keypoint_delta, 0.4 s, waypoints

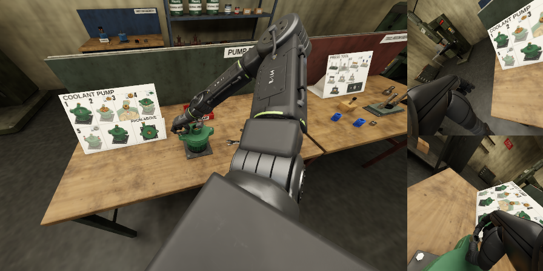R -110 476 443, -8 100 2, -100 -8 4, 6, tips 14 26 90, 16 50 91, 6 37 53, -8 34 48, -18 34 43. L -476 292 121, 0 100 0, 83 0 -56, 81, tips 13 10 103, 18 -89 104, 3 -90 105, -11 -90 102, -24 -88 86. Base. Head -56 48. Camera 597, 0 74 67, 100 0 0

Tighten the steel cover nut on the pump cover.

R509501500474498483504499514t501506498i500493497m500500500r499501499l500501500 L499500500 B500500500 E501500
